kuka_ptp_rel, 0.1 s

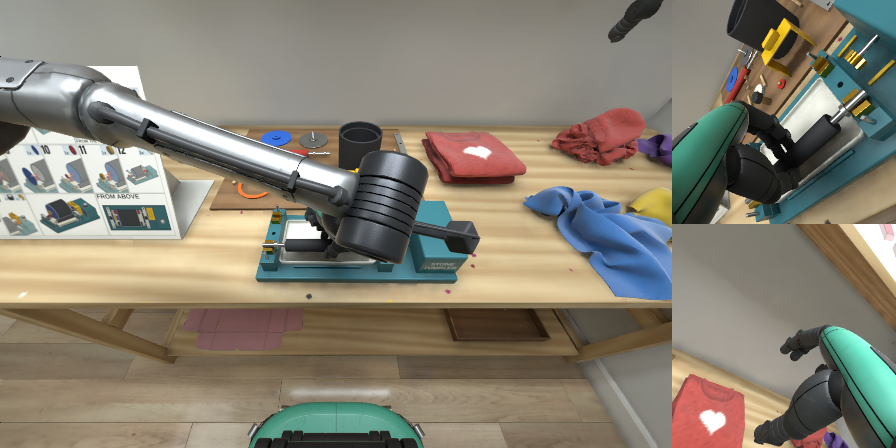R joints 86 61 -24 116 48 -92 38, 571 -326 352, 50 -9 -86, 85 -15 50, 86, tips 15 -4 125, 24 97 126, 6 97 126, -10 40 66, -21 39 59. L joints 123 18 -101 125 68 -100 97, 419 11 68, 1 31 -95, -100 2 0, 17, tips 16 -31 124, 24 -63 125, 7 -63 125, -11 -43 56, -22 -42 51. Torso joints 142. Base. Head 0 34. Camera 201 0 374, 65 0 -76, 0 -100 0

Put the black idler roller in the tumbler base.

R: PTP_REL {A1 -0.08, A2 0.07, A3 0.06, A4 -0.02, A5 0.05, A6 0.08, A7 -0.02}
R: GRIP(86.4)
L: PTP_REL {A1 -0.27, A2 0.32, A3 -0.18, A4 0.19, A5 -0.46, A6 0.42, A7 0.21}
L: GRIP(2.6)
